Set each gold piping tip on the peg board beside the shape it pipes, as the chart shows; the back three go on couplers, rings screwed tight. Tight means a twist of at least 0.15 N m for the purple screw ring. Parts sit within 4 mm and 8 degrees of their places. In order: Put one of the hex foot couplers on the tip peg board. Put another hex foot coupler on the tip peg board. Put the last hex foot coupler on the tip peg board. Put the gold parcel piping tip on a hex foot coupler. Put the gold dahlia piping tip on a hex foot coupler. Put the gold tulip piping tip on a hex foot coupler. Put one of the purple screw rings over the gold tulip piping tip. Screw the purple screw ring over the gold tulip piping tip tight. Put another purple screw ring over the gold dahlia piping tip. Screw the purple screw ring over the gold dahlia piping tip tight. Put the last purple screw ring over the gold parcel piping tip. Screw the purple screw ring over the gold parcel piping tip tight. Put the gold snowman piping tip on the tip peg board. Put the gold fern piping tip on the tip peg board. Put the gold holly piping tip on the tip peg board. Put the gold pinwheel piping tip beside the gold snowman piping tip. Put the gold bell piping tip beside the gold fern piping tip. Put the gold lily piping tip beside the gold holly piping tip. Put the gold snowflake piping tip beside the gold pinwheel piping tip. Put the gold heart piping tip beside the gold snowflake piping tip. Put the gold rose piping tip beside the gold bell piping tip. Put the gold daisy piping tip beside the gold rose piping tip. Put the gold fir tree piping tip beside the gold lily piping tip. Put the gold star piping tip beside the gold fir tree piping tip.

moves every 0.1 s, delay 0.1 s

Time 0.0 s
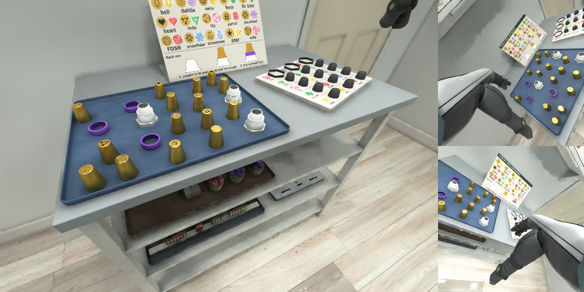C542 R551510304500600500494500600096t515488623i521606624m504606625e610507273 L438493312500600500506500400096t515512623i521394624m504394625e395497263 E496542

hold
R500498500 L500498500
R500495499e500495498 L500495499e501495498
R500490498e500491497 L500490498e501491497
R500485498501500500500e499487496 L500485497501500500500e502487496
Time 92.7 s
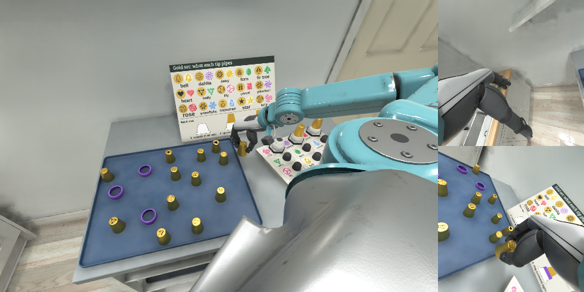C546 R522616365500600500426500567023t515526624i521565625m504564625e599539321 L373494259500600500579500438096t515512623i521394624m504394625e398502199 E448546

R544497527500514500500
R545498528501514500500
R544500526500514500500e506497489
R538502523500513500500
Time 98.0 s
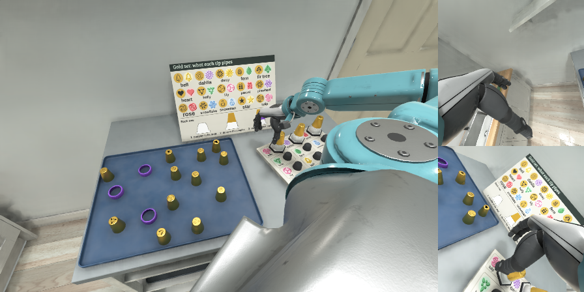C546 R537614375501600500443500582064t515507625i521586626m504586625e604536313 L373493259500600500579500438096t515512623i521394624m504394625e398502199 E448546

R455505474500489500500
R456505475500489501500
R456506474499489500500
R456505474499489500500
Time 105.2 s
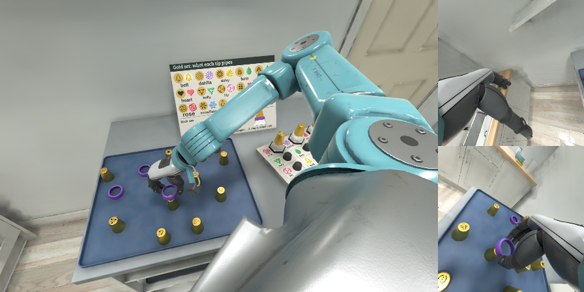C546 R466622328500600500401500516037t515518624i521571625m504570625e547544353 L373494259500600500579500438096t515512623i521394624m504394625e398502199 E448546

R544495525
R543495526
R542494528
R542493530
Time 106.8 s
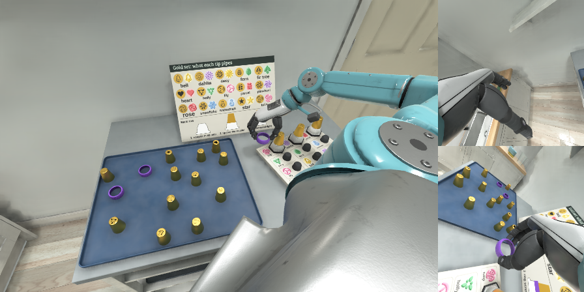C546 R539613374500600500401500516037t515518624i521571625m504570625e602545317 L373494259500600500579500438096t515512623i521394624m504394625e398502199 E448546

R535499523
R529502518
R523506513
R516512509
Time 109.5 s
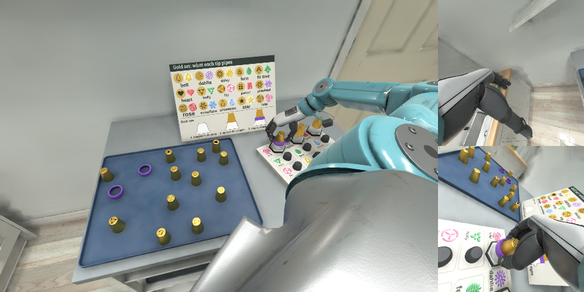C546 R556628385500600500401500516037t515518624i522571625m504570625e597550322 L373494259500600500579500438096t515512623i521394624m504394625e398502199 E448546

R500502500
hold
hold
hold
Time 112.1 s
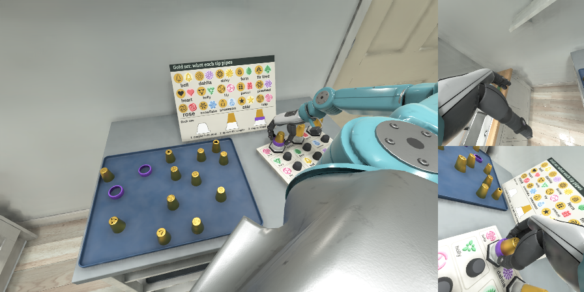C546 R557629386501600500419500559037t516518624i522571625m504569625e602544317 L373494259500600500579500438096t515512623i521394624m504394625e398502200 E448546

R501502500500517500500e496479507
R501502500500515500500e494481509
R501502500500514500500e492481510
R500502499500512500500e492485509
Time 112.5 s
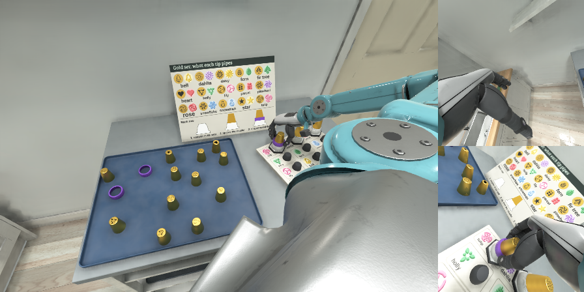C546 R557630386501600500437500578037t517518624i522571625m504569625e600536320 L373494259500600500579500438096t515512623i521394624m504394625e398502199 E448546

R499502499499510501500
R500501499499509501500
R500501499500510500500
R500501499500514500500
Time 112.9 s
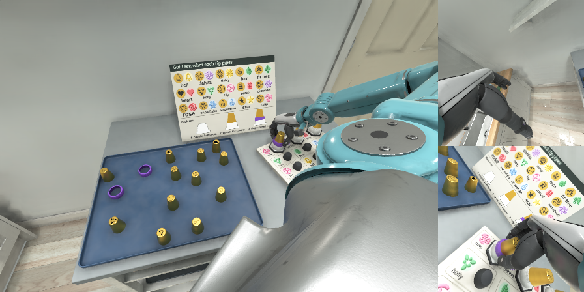C546 R557629386500600500450500586037t516518624i522571625m504569625e600534320 L373494259500600500579500438096t515512623i521394624m504394625e398502199 E448546

R500501499500517500500
R500502500500519500500
R500502500500520500500
R500501499500520500500
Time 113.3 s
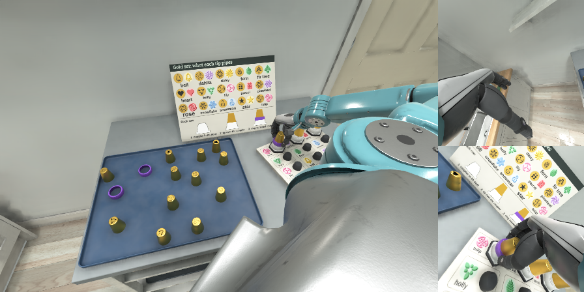C546 R557629386500600500474500597037t516518624i522571625m504569625e603544314 L373494259500600500579500438096t515512623i521394624m504394625e398502200 E448546

R500501499500520500500
R500501499500520500500
R500501499500519500500
R500501499500515500500
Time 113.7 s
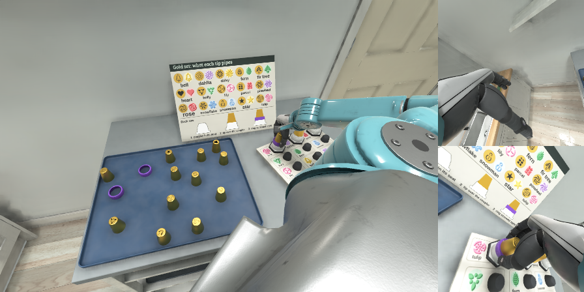C546 R557629386500600500503500600037t516518624i522571625m504569625e603549314 L373494259500600500579500438096t515512623i521394624m504394625e398502199 E448546

R499501499500511500500
R499501500499506500500
hold
R500501499500501500500
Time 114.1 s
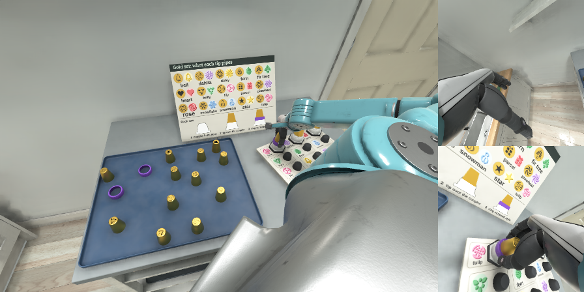C546 R557629386500600500516500599037t515518624i522571625m504570625e602550315 L373494259500600500579500438096t515512623i521394624m504394625e398502199 E448546

hold
hold
R499501500500503500500
R499501500500508500500
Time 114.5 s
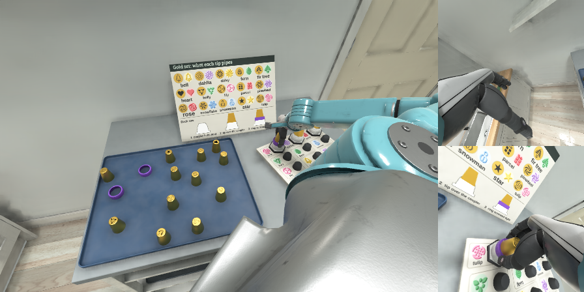C546 R557629386500600500517500599037t515518624i522571625m504570625e602550315 L373494259500600500579500438096t515512623i521394624m504394625e398502199 E448546

R500501500500513500500
R500501500500516500500
R500501500500518500500e491496515
R500501500499518500500e489490519
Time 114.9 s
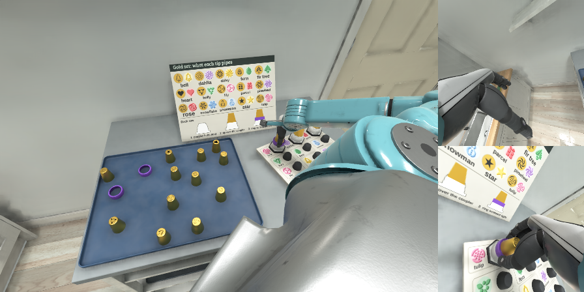C546 R558629386500600500536499593037t515518624i522571625m504570625e599550320 L373494259500600500579500438096t515512623i521394624m504394625e398502199 E448546

R500501500499519500500e487489520
R500501500500519500500e487491519
R499501500500518500500
R499501500500518500500e486492518
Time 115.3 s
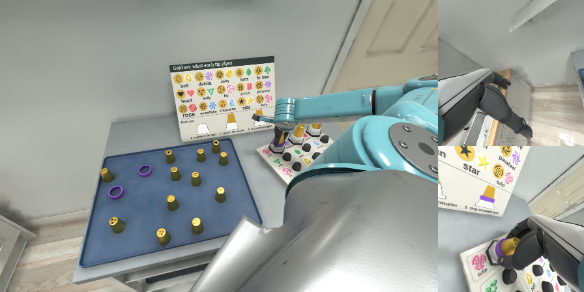C546 R558630386500600500560500580037t515518624i522571625m504570625e594547327 L373494259500600500579500438096t515512623i521394624m504394625e398502199 E448546

R499501500500519500500
R499501500500519500500e484492517
R499501500500518500500
R499501500500518500500
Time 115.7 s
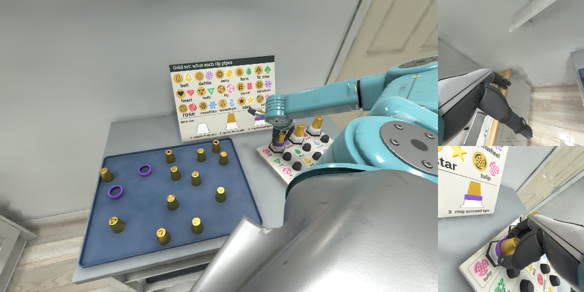C546 R558630386500600500577500564037t515518624i522571625m504570625e589545332 L373494259500600500579500438096t515512623i521394624m504394625e398502199 E448546

R499501500499519500500t502520496i498487497m501493497
R499501500499519500500
R499501500500518500500
R499501500500518500500
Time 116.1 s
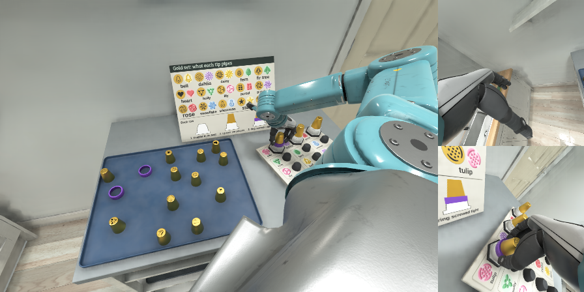C546 R558630385500600500592500538037t515518624i521571625m504570625e582544339 L373495259500600500579500438096t515512623i521394624m504394625e398503199 E448546

R499501500500518500500
R500501500500518500500
R500501500500519500500e489502507
R500501500500519500500
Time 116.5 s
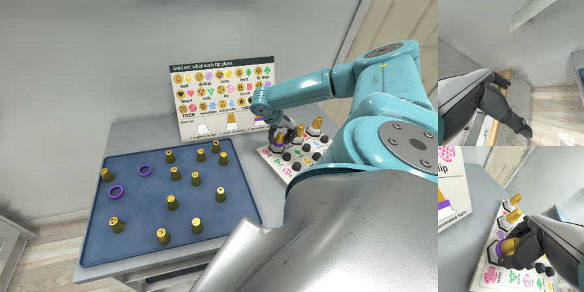C546 R558630385500600500599500516037t515518624i521571625m504570625e579543342 L373495259500600500579500438096t515512623i521394624m504394625e398503199 E448546

R500501500500518500500
R500501500500518500500
R500501500499518500500
R500501500499518500500
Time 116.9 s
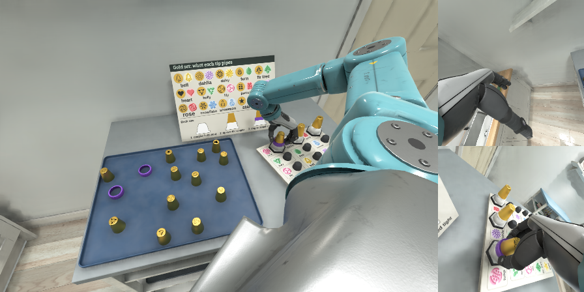C546 R558630385500600500599500486037t515518624i521571625m504570625e573543345 L373494259500600500579500438096t515512623i521394624m504394625e398502200 E448546

R500501500500515500500
R500501500500510500500
R500501500500505500500
hold
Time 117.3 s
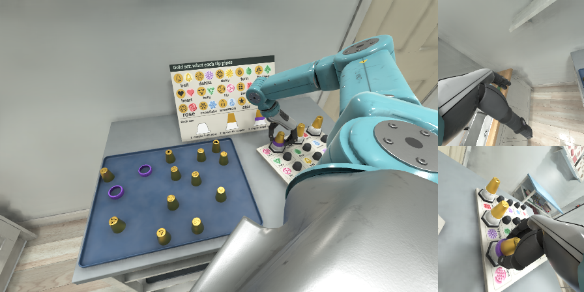C546 R558630385500600500595500467037t515518624i521571625m504570625e571543346 L373494259500600500579500438096t515512623i521394624m504394625e398502199 E448546

hold
Rt501515497i500490498m500495498
Rt500505500i500497500m500498500
Rt500499500i500501500m500501500
Rt500499500m500501500
Rt500499500i500502500m500502500
Rt500498500i500502500m500503500
Rt500495500i500507500m500508500
R500500500t500491500i500511500m500512500
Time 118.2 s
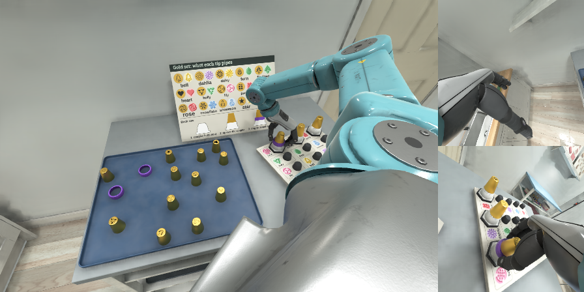C546 R558630385500600500594500467043t515515625i521574626m504573625e571543346 L373494259500600500579500438096t515512623i521394624m504394625e398502199 E448546

Rt500494500
Rt500497500
hold
Rt500501500
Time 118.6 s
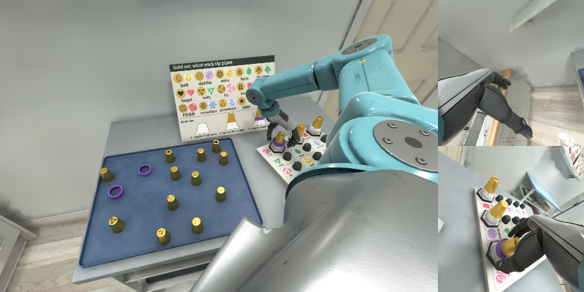C546 R558630385500600500594500467060t515509625i522584626m504584625e571543346 L373494259500600500579500438096t515512623i521394624m504394625e398502199 E448546

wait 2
R500500500500491500500
R500500500500479500500
R501500500500467500500
R501500500500457500500
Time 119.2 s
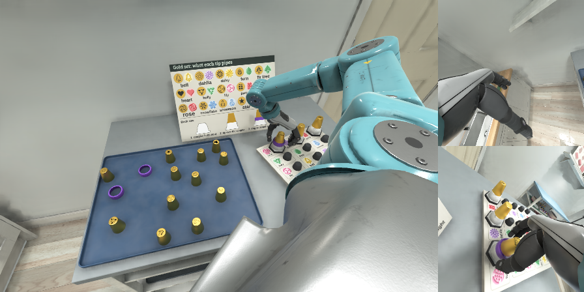C546 R558630385500600500600500494060t515509625i521584625m504584625e575543343 L373494259500600500579500438096t515512623i521394624m504394625e398502199 E448546

R500500500500453500500
R499500500500452500500
R499500500500452501500
R500500500500453501500
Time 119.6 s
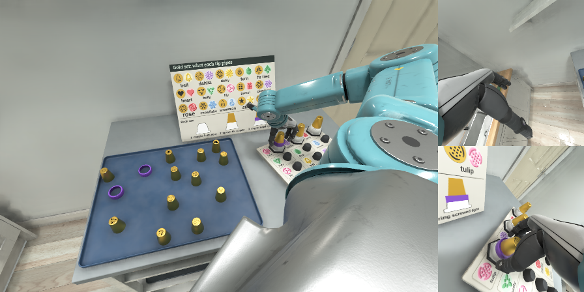C546 R558630385501600499585500553060t515509625i521584625m504584625e585543337 L373494259500600500579500438096t515512623i521394624m504394625e398502199 E448546

R500500500500453501500
R500500500500452500500
R500500500501452500500
R501500500500452501500
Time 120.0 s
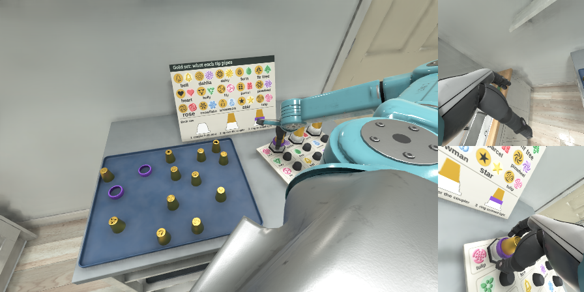C546 R557630385501600500521500598060t515509625i521584625m504584625e598540323 L373494259500600500579500438096t515512623i521394624m504394625e398502199 E448546

R501500500500452501500
R502500500500454501500
R501500501500464501500
R501500502500473501500
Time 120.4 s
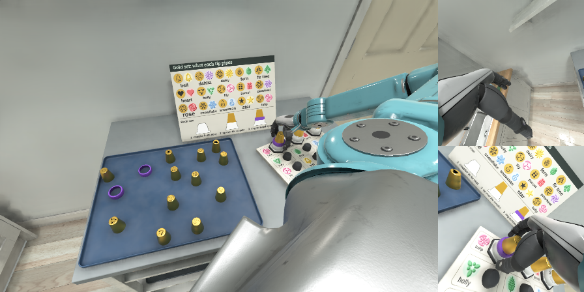C546 R557630385501600500458500591060t515509625i521584625m504584625e598531322 L373494259500600500579500438096t515512623i521394624m504394625e398502199 E448546

R500500502500478501500
R500500501500480501500
R499500501500474500500e480491520
R500500500500463500500
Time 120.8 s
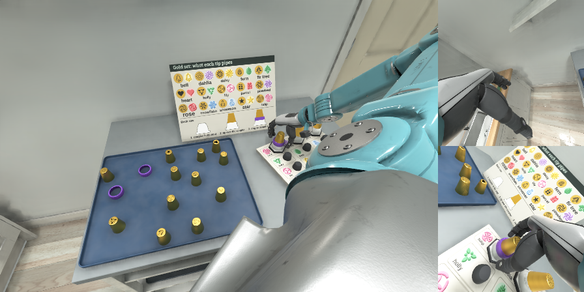C546 R557629385500600501434499575060t515509625i521584625m504584625e592525328 L373494259500600500579500438096t515512623i521394624m504394625e398502199 E448546

R500501499499455500500
R500502499499452500500
R500501498499459500500
R499500498499472500500
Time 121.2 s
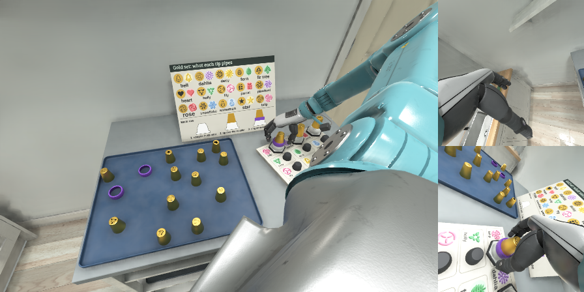C546 R557630385500600501402500519060t515509625i521584625m504584625e585528336 L373494259500600500579500438096t515512623i521394624m504394625e398502199 E448546

R498499499499484500500
R499500500
hold
hold
